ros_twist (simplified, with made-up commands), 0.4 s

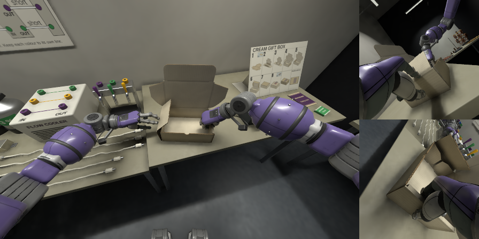R 520 -148 36, 28 -15 -95, 9 99 -13, 3, tips 15 34 126, 23 51 121, 7 52 120, -10 43 53. L 504 145 59, 18 -68 -71, -13 70 -70, 45, tips 15 -39 125, 20 -92 128, 4 -106 126, -9 -30 77. Base. Head 0 50. Camera 156 0 521, 65 0 -76, 0 -100 0

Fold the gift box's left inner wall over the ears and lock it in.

right_twist: {linear: {x: 0.001, y: 0.000, z: -0.003}, angular: {x: -0.07, y: -0.01, z: -0.02}}
right_gripper: {position: 0.000}
right_thumb: {thumb_x: 0.000, thumb_y: 0.000, thumb_z: 0.000}
right_index: {index_x: 0.000, index_y: 0.000, index_z: 0.000}
right_middle: {middle_x: 0.000, middle_y: 0.000, middle_z: 0.000}
right_ring: {ring_x: 0.000, ring_y: 0.000, ring_z: 0.000}
left_twist: {linear: {x: 0.004, y: 0.008, z: -0.046}, angular: {x: 0.04, y: -0.18, z: -0.01}}
left_gripper: {position: 0.037}
left_thumb: {thumb_x: 0.000, thumb_y: 0.000, thumb_z: 0.000}
left_index: {index_x: 0.000, index_y: 0.000, index_z: 0.000}
left_middle: {middle_x: 0.000, middle_y: 0.002, middle_z: -0.001}
left_ring: {ring_x: 0.000, ring_y: 0.000, ring_z: 0.000}
cmd_vel: {linear: {x: 0.000, y: 0.000}, angular: {z: 0.000}}
head: {pan: 0.00, tilt: 0.00}
